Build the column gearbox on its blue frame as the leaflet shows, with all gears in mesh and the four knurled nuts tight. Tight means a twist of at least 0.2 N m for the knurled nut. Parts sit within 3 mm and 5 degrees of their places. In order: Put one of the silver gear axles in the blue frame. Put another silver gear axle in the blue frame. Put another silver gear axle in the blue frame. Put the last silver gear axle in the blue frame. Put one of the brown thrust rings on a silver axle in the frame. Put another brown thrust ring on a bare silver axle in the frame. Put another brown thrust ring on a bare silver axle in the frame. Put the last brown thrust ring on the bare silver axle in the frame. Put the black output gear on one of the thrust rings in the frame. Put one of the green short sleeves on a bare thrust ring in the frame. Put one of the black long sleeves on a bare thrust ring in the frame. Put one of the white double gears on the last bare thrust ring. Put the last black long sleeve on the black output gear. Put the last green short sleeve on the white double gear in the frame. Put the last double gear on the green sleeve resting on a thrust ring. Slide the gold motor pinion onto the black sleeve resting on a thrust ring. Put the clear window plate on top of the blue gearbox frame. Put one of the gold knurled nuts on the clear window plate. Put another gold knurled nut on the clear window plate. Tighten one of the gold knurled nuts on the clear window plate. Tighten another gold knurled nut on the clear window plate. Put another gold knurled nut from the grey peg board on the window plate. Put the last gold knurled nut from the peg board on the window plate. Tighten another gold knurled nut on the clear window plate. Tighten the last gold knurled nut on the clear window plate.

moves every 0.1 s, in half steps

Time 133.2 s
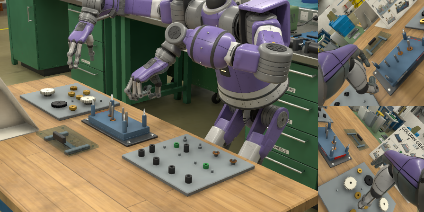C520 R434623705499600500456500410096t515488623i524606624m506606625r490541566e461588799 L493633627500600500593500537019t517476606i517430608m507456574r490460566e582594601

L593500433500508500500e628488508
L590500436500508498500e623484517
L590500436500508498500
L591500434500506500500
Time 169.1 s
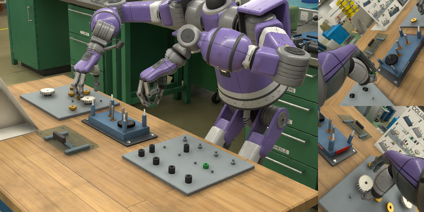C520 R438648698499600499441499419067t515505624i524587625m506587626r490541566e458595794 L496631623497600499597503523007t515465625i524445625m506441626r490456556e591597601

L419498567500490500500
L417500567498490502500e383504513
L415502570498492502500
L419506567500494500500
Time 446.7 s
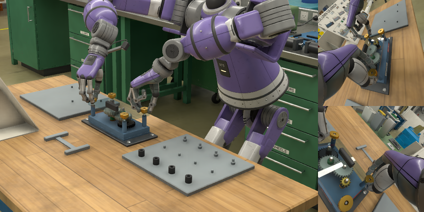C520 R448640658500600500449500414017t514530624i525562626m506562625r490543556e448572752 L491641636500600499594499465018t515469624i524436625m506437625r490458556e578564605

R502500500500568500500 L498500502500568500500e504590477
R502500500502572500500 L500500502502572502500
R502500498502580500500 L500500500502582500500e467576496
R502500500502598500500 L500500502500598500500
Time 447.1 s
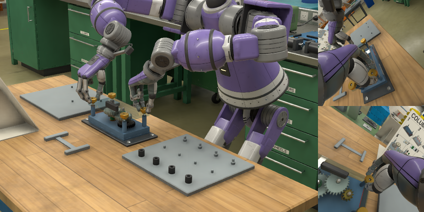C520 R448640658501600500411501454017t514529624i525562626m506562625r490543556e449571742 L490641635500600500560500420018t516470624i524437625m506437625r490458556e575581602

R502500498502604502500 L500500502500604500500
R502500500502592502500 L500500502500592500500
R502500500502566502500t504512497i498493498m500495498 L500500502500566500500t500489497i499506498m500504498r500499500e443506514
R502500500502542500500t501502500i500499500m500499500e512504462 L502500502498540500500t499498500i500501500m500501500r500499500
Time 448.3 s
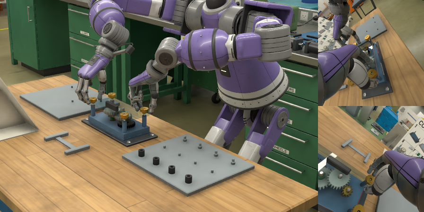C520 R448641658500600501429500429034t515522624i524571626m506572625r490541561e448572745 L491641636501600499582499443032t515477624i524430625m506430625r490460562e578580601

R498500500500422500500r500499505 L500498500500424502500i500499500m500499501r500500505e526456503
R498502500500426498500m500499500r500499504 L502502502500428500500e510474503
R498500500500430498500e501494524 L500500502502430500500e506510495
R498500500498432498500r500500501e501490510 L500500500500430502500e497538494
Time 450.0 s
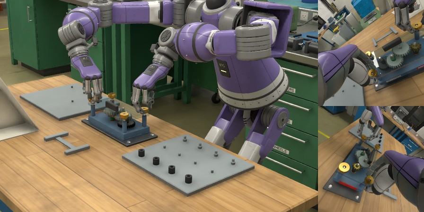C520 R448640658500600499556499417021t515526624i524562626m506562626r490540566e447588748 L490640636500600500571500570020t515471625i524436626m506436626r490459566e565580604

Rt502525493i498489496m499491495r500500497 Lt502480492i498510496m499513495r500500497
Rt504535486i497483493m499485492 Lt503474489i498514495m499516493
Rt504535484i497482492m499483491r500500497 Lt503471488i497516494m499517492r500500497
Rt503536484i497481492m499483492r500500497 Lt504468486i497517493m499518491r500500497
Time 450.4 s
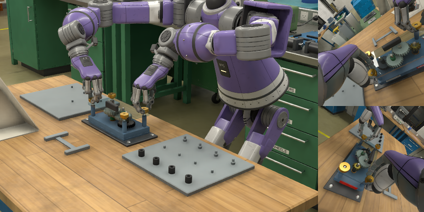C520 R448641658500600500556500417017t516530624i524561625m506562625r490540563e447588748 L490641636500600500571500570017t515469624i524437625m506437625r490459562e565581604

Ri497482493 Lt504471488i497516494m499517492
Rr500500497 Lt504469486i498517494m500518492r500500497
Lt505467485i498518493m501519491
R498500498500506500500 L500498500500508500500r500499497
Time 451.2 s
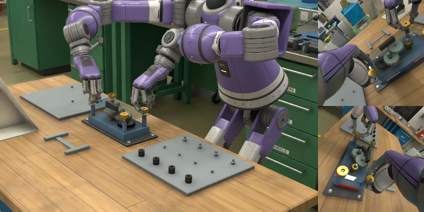C520 R448641658499600501538501408016t516530624i524561625m504562625r490541557e446586752 L491641636500600499585500553016t518469624i525437625m505439625r490458557e570581602

R496500498498554500500 L498498502502554500500
R496500498498554500500 L498498502502554500500
R496500498498554500500r500501499 L498498502500556502500t497468485i496518493m501516492r499499499e532496498
R496500498500548500500 L498498502500548502500
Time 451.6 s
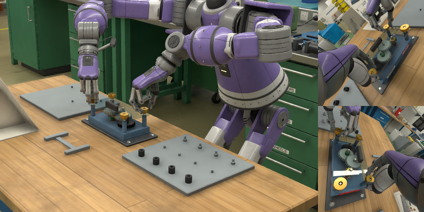C520 R448641658500600500500500400015t515530624i525560625m504561625r490542556e447581756 L491641635500600499599500517014t523468624i525437625m505440625r490457556e579581601

R496498498500540500500e502478498 L498498504502538502500t494468486
R496498498498526500500 L499498506502526500500
R496498498498512502500 L499498506t492468485i495518493m499515493
L500498502500504500500
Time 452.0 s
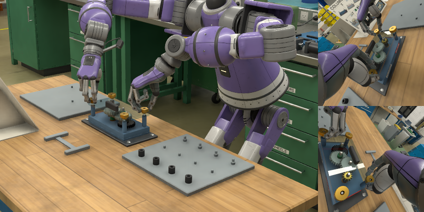C520 R448641658500600500480500402015t513530624i525559625m504562625r490543556e447579755 L490641636500600500600500498015t522468624i525439625m507438625r489457556e581580601

L500500502t492468485i496516494m498517492
hold
R500500500500500500500
Lt492468485m501518491
hold
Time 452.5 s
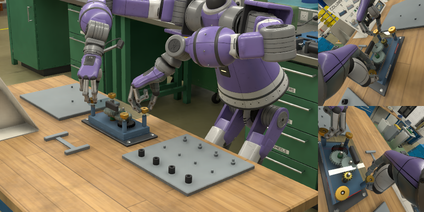C520 R448641658500600500480500402015t513531624i525559625m504562625r490543556e447579755 L490641636500600500600500497015t520468624i523439625m505438625r489457556e581580601

Rt506534485i495482492m501482491
hold
R498500498500498500500t503520494i497490497m501490496 L500500498500498500500t495482494i499509497m500510496
R496500500500490500500t500502500i500499500m499499500 L500500498500490500500t499498500i500501500m500501500
R496500500500482500500t499500500i501500500m499501500 L500500500500482498500t500501500i500499500m500499500
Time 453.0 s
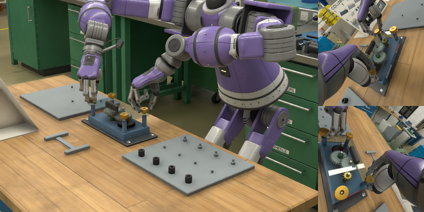C520 R448641658500600500484500401017t514529624i525561625m505562625r490543556e447579756 L490641636499600500600501501017t521469624i524438625m505438626r489457556e581581601

R496500500500476500500t499499499i500501499m499502500 L500500500500476498500t500501500i499498500m500498500
R496500500502466500500t499499499i500501499m499502500 L500500500500468500500t499501499i499498499m500498499
R498500500502454500500t499499499i500502499m499503500 L500500500500454500500t500502500i500498500m500498500
R500500498500444500500t501494500i500507500m500507500r500499503 L500500500500444500500t498507500i500493500m500493500r500501503e464494504
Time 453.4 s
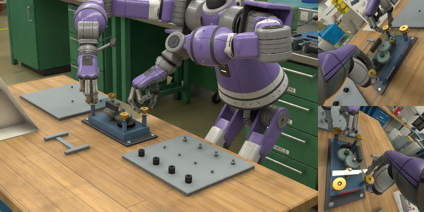C520 R447640658499600501509501400022t513527624i526564625m504565625r490543556e447581755 L490641636500600500597500526022t520471624i523435625m505434626r489457556e577581601

R500502500500442500500t501495500i499508500m501505500r500498506 L500502500500444500500t496506500i500492500m500494500r500501505
R500500500500446498500t502497501i498507501m502504500r500497507 L500500502500448500500i500495500m501496500
R502502500500456498500i498502500r500498506 L500500502500458500500t497501500i500499500r501501505
R500500500498466500500t501505500i498496500m501495500r500499505 L500500500500466500500t498495500i500504500m501506499r501502506
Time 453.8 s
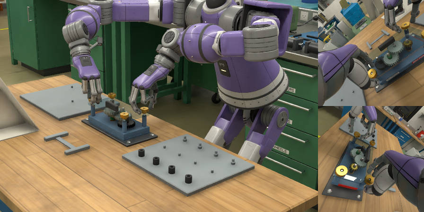C520 R447641658500600500542500409033t514523624i525571625m505570625r490540562e446587750 L490641636500600500582500557034t517477624i523428625m506429626r489458560e569581603

R500500500500476500500t501506500i499495500m501495500 L500500500500474500500i500504500
R500500500500484500500 L500500500500484500500i500504500m500506500
R500500498500492500500t500504500i500496500m500495500 Lt499496500i500504500m500505500
Rt500504500i500495500m500495500 L500500500498498498500t500496500i500504500m500505500
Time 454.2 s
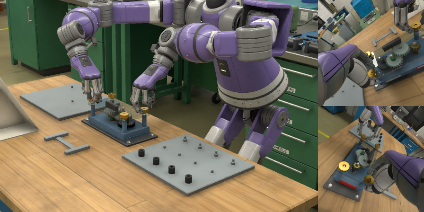C520 R447641658500600500557500418023t515528624i523566625m506565625r490540566e447588748 L490641636499600500572500570024t515472624i523433625m507435626r490460566e565581603

Rt500499500i500495500m500495500 Lt500501500i500504500m500499500
Ri500498500m500500499 L500500502500500500500i500504500
Rt501513496i499495498m500494497r500500499 Lt500494499i500502500m499504499
Rt502528491i498489496m499489495r500500497 Lt501480494i499508497m499511496r500500498
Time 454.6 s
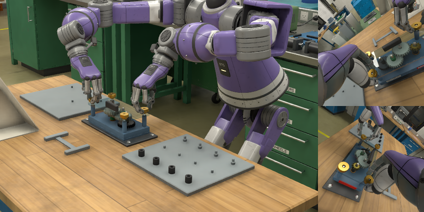C520 R447641658500600500557500418021t515527624i524563625m506562625r490540566e447588747 L490640636500600500571500570023t515472624i524435626m506435626r490460566e565581604

R500500502t504538484i498484494m499483493 Lt502477492i499510496m499513495r500500497
R498500502t504536485i498483494m499484493r500500497 Lt502476492i498511496m500513495
Ri497482493m499484492r500500497 L500500500t502476491i498512496m500514494r500500497
Lr500500497
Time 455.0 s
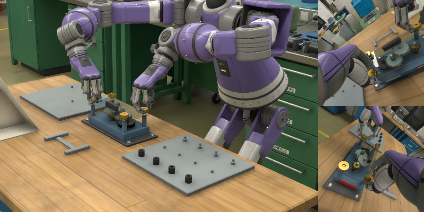C520 R447641658500600500557500418016t515531624i524563625m505560625r490540562e447588748 L490641636500600500571500570018t516469624i523436625m506436625r490460563e565581604

Rr500500497
Lr500500497
Ri498481493m502486494r500501497
Lr500499497
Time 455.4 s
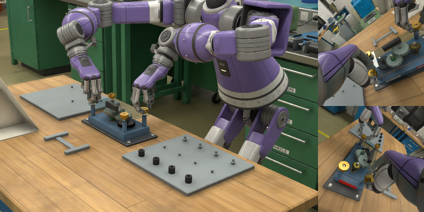C520 R447641658500600500556500417016t515531624i523564625m505560625r490540558e447588748 L490641636500600500571500570018t516469624i523436625m507436625r490460559e565581604

R500500502500502502500
R502500502500510502500m499485493r500501498 L500500500500504500500
R502502504500520500500e498486516 L500500500500510500500t501476491r500499499
R502502502500534500500 L500500500500514500500e514492496
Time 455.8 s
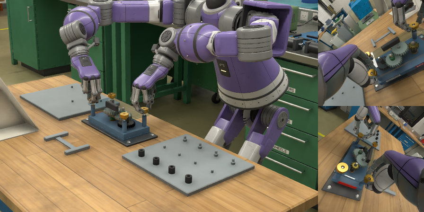C520 R447641658499600499547500412016t513531624i524563625m506560625r490542556e446587749 L490641636500600500575500567018t516469624i523437625m507436625r490458557e565581603

R502500502502546500500t506534484r500502499 L500500500500518500500
R500500502500552500500 L500500500500520500500r499499499
R500500502500554500500 L500500500500520500500t500474490m499514494
R500500500500554500500 L500500500500522500500t500476491i499511497m499513495
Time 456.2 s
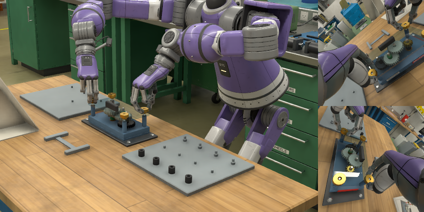C520 R447641658499600500511500401015t510532624i524562625m506561625r490543555e447582754 L490641636500600499583500555018t516469624i523437625m506437625r489457556e569580603

R500500500500554500500t511533485m499484492 L500500502500522500500t500474490i499512496m499513494
R500500500500546500500 L500500502500520500500t500471488i498514495m500514493
R500500500500534500500 L498500500502520500500t501468486i497515494m500516492
R500500500500520500500t514534485i496482493e502486496 L498500500502522500500t500467485i497516494m500517492
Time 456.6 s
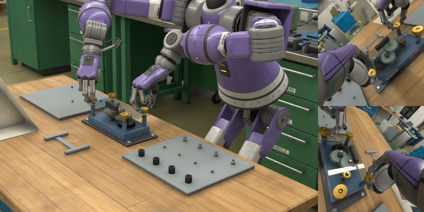C520 R447641658500600500482500402014t509532623i524562625m505560625r490543555e447578755 L490641636500600500591500542017t518469624i523437625m506438625r489457556e573581602

L498500502500522500500
L498500502500520500500m500515493
Rt515534484i497481492 L498500502500520500500
L498500504500522502500
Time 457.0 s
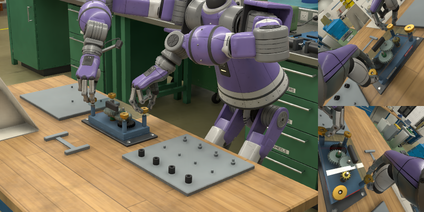C520 R447641658499600500480500402014t510532623i525563625m505558624r490543555e447577755 L490641635500600500596500528016t520469624i523437625m506439624r489457556e576581601

L500500504500522502500t496467484
Rt515534484i495480492m500488494 L498500504500522500500
L498500504500522500500t493467484
L498498504502520500500
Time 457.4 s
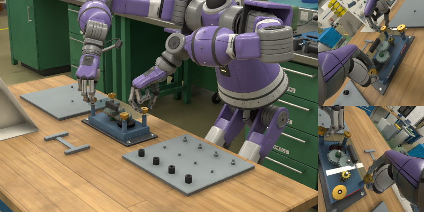C520 R447641658499600500480500402013t511532623i524563625m505557624r490543555e447577755 L490641635500600499599500515016t521468624i523436625m506440624r489457556e579581601

Rt516534484m500489495 L498498504502516500500
Lt491467485
hold
Ri498478491m500492496
Lt490467484m500513494
Rt512528488i498482493m500494497 Lt494472488i499513495m500510495
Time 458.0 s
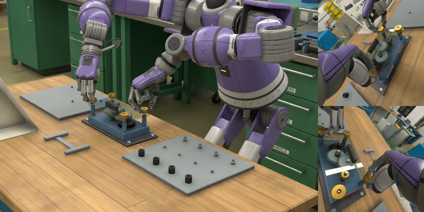C520 R446641658499600500480500402012t513532624i525563625m505555623r490543555e447577755 L490641635500600500600500509016t521469624i523437625m506440624r489457556e580581601

R508500499500492498500t505511497i498493498m500498499 L501500506500496500500t496489497i500505499m500504499
R510500499500484498500t499499500i498500500m500501500 L501500506500488500500t500501500i500499500m500499500e490492501
R508500499500478500500t499499500i499501500m500502500 L498500504500478500500i499499500
R508500499500472500500t500498500i499501500m500502500 L500500504500468500500t500502500i499498500m500498500
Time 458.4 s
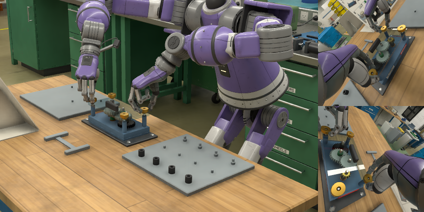C520 R446641658499600500489500401016t512530624i524566626m505556623r490543555e447578756 L490641636500600500598500518020t521471624i523435625m505438625r489457556e578580601

R506500499500460498500t500498500i499502500m500503501 L500500504500452500500t500501500i500497500m500498500
R506500499500446498500t501495500i499504500m500507501r500499501 L500500504500438500500t499505500i500495500m500495500r500500501
R506500499500440500500t502493500i500508499m501514501r500498505 L500500502500440500500t497506500i500495500m501493500r500501505e447496510
R506500499500440500500t502495500m501515501r500497507 L502500500498450500500t494498500i500501500m501498500r501503510
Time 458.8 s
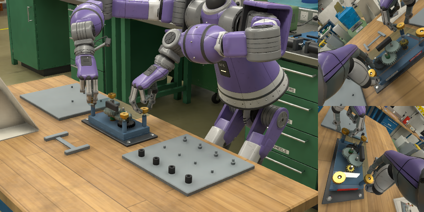C520 R447641658499600500524500403027t513526624i523570626m505564624r490542557e446583754 L490641636500600501584500554029t520475624i523431625m505433625r489457557e570581602

R502500500500450498500i501502500m502510501r500498508 L502500498498464500500m501499500
R500500500500460498500t501503500i501498500m501499500r500499507 L500500500500476500500m500499500
R498500500500472500500t501505500i500496500m501496500 L498500500500486500500t499496500i501504500m500499500r500500502
R500500498500480500500i500495500r500500502 Lt500496500
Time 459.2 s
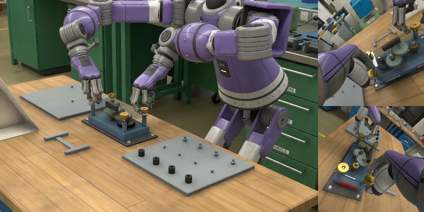C520 R447641658500600500552500415030t515526624i524572625m507570625r490540566e446587749 L490641636500600500572500570024t515471624i523434625m506431625r490460566e565581604

R500500500500488500500i500495500m500496500 Lt500501500i500504500
R500500500t500503500i500496500m500496500 Lt500499500i500499500
Ri500495500m500496500 Lt501489497i499504499m500505499r500500499
Ri500495500m500496500 Lt502476492i498509497m500510497r500500497
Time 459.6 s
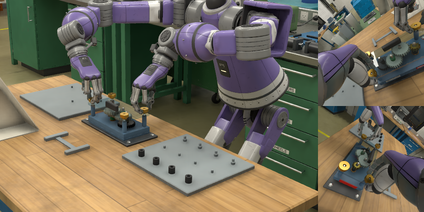C520 R447641658500600500557500418022t515529624i524566625m507565625r490540566e447588748 L490641636500600500571500570022t515470624i524435625m506432625r490460566e564581604

Rt500498500i500495500m500496500 Lt504468487i498515495m500514495
Rt501504499i499498499m499498499 L500500498t504467485i498517494m499514494r500500497
Rt502519494i498492497m499493497r500500498 Lr500500497
R500502500t504532488i498486495m499487494r500500497 Lt504467485i497517494m499515494
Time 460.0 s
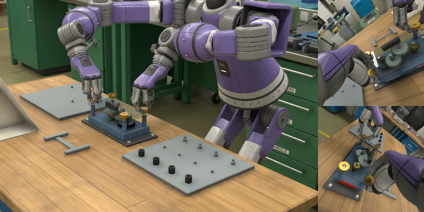C520 R447641658500600500556500417021t515528624i524564625m506564625r490540566e447588748 L490641636500600500572500570017t516467624i525437625m506434624r490460563e564581604

Rt504534485i498483494m499485493e500492498 Lr500500497
R500500498i498482493r500500497 Lr500499497
Rt503533485m500485493r500500497
Lt503467484r500499497
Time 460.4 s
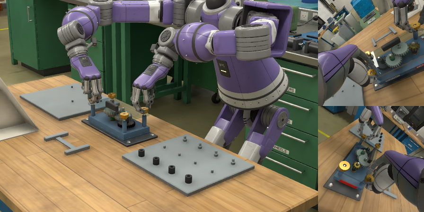C520 R447641658500600500556500417016t516532623i524564625m505562624r490540563e447587748 L490641636500600500572500570016t516467624i525438625m505435624r490459559e564581604

Rr500500497
hold
R502500498500502500500m499486494r500501497 L500500496500502500500r500499499
R502500498500506500500 L500500496500506500500
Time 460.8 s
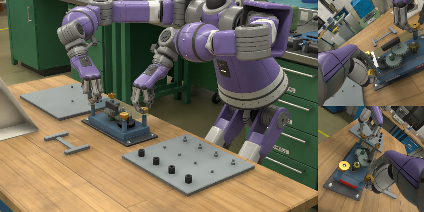C520 R447641658500600500556500417017t516531624i525563625m506562624r490541559e447586748 L490641636500600500572500569016t515467624i525438625m505435624r490458556e565581604

R502500498500510500500 L500500496500510500500
R500500498500516500500i496483494r500501498 L500500496500516500500
R500500498500518500500 L500500496500520500500
R500500498500520500500 L500500496500520500500
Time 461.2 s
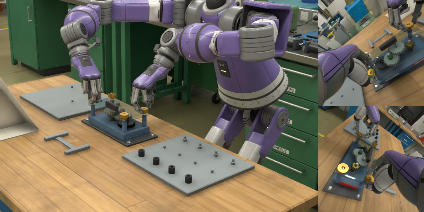C520 R447641658500600500547500412016t514531624i524563625m506562624r490542556e446586750 L490641636500600500579500561016t517467624i525438625m505435624r490458556e568581603

R500500498500522500500 L500500496500520500500
R500500498500522500500 L500500496500522500500e522496496
R498500498500522500500 L500500496500522500500
R498500498500522500500e501484510 L500498498500520500500t499468485r500499500
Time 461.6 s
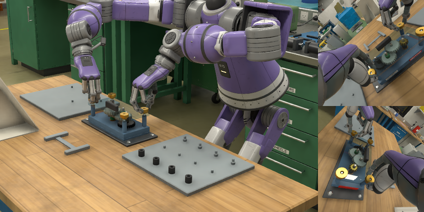C520 R448641658500600500533501406016t511532623i524562625m506563625r490542556e446584752 L491641636500600500587500548015t519466624i525438625m505436624r490458556e572581602

R498500496498522500500t509533485m500484493r500501500 L498498498500520500500
R496500496498522500500 L498500498500522500500t497469485i496517493
R496500496500522500500 L498500498500522500500
R496500498500522500500t512534484 L498500498500522500500t495468485m501513494
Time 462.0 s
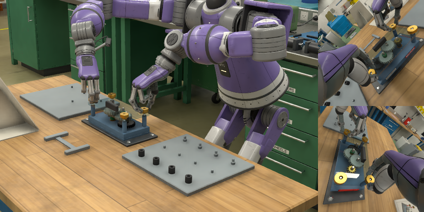C520 R448641658500600500518500402016t509531623i524561625m508563625r490543556e447581754 L490641636500600500594500535015t520466624i523437625m505436624r490457556e575581602

R496500498500522500500 L500500496500522500500
R496500498500522500500t514534485m498483492 L500498498500522500500
R496500498500524502500 L500498498500522500500t492468485
R494500499500524502500t516534484 L500500498500522502500
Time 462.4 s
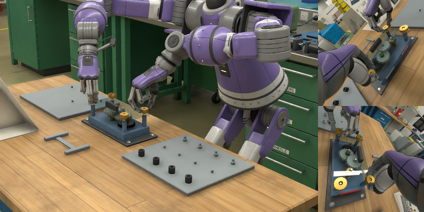C520 R448641658500600500505500400016t508531623i524561625m508563625r490543556e447579755 L490641636500600499598500522015t522466624i522437625m505436624r490457556e578581601

R494500499500522500500e502482498 L500500498500520502500
R494500499500518500500 L499498492500516500500t491470485i499514495
R494500499500512500500t517534484m497482491 L499498492500510500500
R494500499500508500500 L499498492500504500500
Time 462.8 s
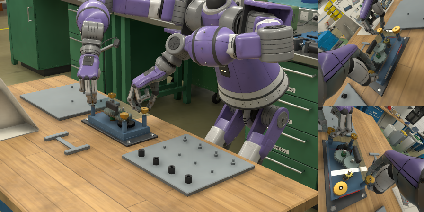C520 R448641658500600500492500400016t509532623i524562625m508563625r490543556e447577755 L490641637500600500600500508012t520465623i523441624m506435624r490457556e579581601

Rt518535484 Lt489471485i498512495m500515493
Ri497482493m499488495
Li498510496
R502500498500500500500 L502500498500500500500
Rt515534483i496481492 Lt489471485
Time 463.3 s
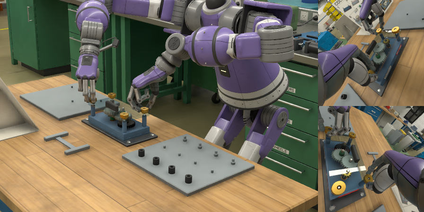C520 R447641658500600500491500400014t512532623i525563625m506559623r490543556e447577755 L491641638500600500600500508011t519464623i523442623m506434624r490457556e580581601

hold
Lt492473487i500503499m499518492
hold
Rt514533484i495479492m500491496 Li501500500
R506500495500498500500t509519493i497488496m500495498 L498498486498496500500t495485494i499500500m500511496
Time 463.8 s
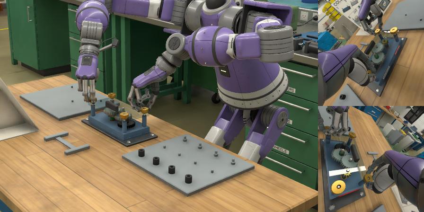C520 R446641659500600500491500400013t513533623i526564625m505558623r490543556e447577755 L491641639500600501600500507007t515463623i522448621m506433624r490457556e580581601

R506500495500490500500t501502500i500499500m500499500 L496498482498488500500t499499500i499500500m500501500
R506500495502482500500t500499500i500501500m500501500 L496496480498480500500t500501500i499499500m500499500
R506502497502472500500t500499500i500502500m500502500 L498494482498474500500t499500499i500499500
R506502497502458500500t501499499i500502499m500502499 L500494484498476500500t499500499i500498500m500498500
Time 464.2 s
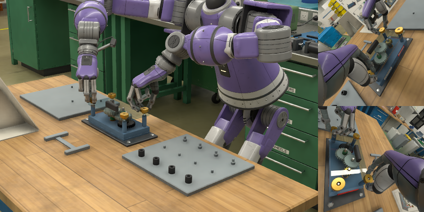C520 R447641658499600500504500400018t512530624i525566625m505560624r490543556e447578755 L490640638500600500598500519014t517467624i522446622m506432625r490457556e578581601

R504502498502442500500t501499500i500503500m500502500 L500496486t498500499i500498500m500498500
R504502498500438500500t502493500i500506500m501508500r500499503 Lt498509500i500489501m500492500r500501503
R502500498500446498500t502492500i499505500m501510501r500499505 Lt497512500i501483502m500493500r500502506
R500500498500460498500t502499500i498495500m501504501r500497510e502510478 Lt497513500i500481502m500496500r500503507
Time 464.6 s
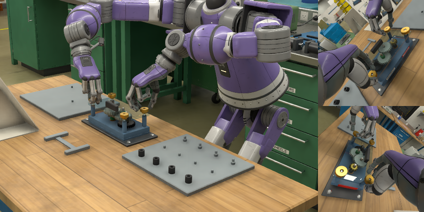C520 R447641658500600500544500410030t514524624i525571625m506567624r490542558e446585750 L490639636500600500597501524029t515474624i523436623m506425625r490458559e578581601

R500500500500470500500t501499501i498495500m501503501 Lt499506500i500486502m500501500r500502506
R498500502500482500500t500500501m500502501r500499505 Lt500501500i500497501m500503500r500501504
R500500500i500495500 Lt501498501i501503501
Rm500501500
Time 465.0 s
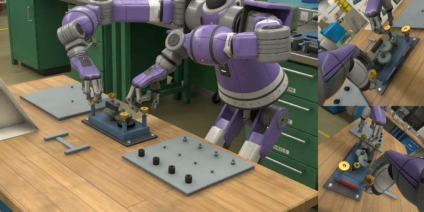C520 R447641658500600500557500418030t515523624i523566625m506571625r490540566e447586747 L490640636500600500597500524039t514480624i523425625m506427625r490460565e578581601

Ri500495500 Lr500500501
Rt500506499i499498499m500497499 Li500501500
Rt502520495i498492497m500491497r500500498
Rt503532489i498486495m499485495r500500497
